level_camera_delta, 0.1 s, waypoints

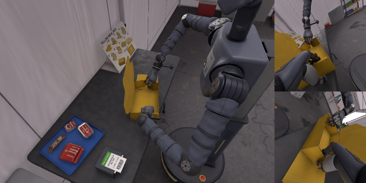R 71 956 945, -35 93 8, -21 0 -98, 0, tips 16 40 124, 21 52 126, 5 52 124, -12 47 121, -27 49 109. L 67 943 647, 16 97 19, -11 21 -97, 47, tips 15 -16 124, 21 -78 125, 4 -78 125, -12 -78 122, -28 -83 109. Base. Camera 1759, -2 73 68, 100 3 0

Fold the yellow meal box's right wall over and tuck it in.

R500502500500500501500t503526488i498481491m500492496r500500500l500501500 L500490500500498503501t500500500i500500500m500500500r500500500l500502500 B500500500
